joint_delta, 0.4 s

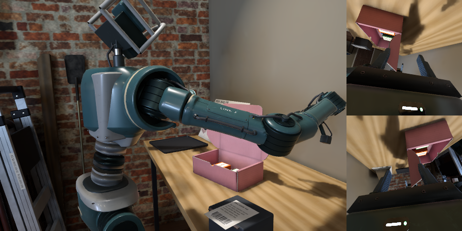R joints 61 49 -46 65 -68 95 -80, 532 -286 178, -4 74 -67, -100 -6 0, 72. L joints 70 43 -68 90 -70 64 -49, 514 81 179, 3 -74 -67, 100 5 0, 72. Torso joints 444. Base. Camera -256 -778 404, 53 83 -14, 84 -54 -4

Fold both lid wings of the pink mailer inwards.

R442542511656518430583499 L511482464571457442592499 T499 B500500500
